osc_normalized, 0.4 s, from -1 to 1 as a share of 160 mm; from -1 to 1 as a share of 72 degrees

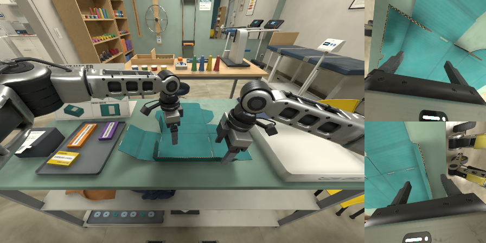R 381 -135 108, 3 16 -99, -100 0 -3, 76. L 483 43 95, 0 0 -100, 96 27 0, 104. Base. Head 0 40. Camera 125 0 450, 77 0 -64, 0 -100 0

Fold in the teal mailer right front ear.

[-0.389, -0.247, -0.129, -0.106, -0.005, -0.002, -0.37, -0.010, -0.093, -0.453, 0.001, 0.006, -0.187, -0.89, 0.000, 0.000, 0.000, 0.000, 0.000]
